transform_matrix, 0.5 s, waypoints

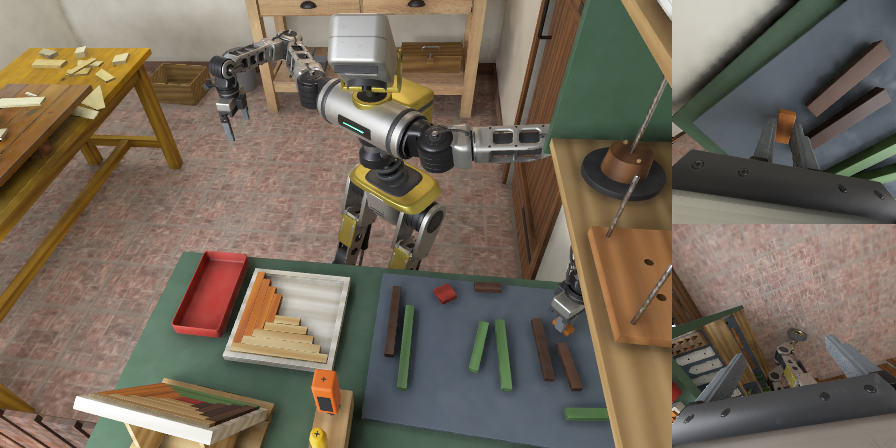R 198 -453 175, 0 0 -100, -87 -50 0, 110. L 88 643 45, 0 0 -100, 97 -23 0, 21. Base. Camera 828 750 1049, -44 -53 -72, -71 70 -8
right matrix: 0.499 -0.867 -0.002 0.198 -0.867 -0.499 0.000 -0.453 -0.001 0.002 -1.000 0.175; gripper: 0.110
left matrix: 0.228 0.974 0.003 0.088 0.974 -0.228 0.001 0.643 0.002 0.003 -1.000 0.045; gripper: 0.021
base: 0.000 0.000 0.000

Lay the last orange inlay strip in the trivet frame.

left matrix: 0.292 0.957 -0.005 0.131 0.957 -0.292 0.002 0.596 0.001 -0.006 -1.000 0.068; gripper: 0.012
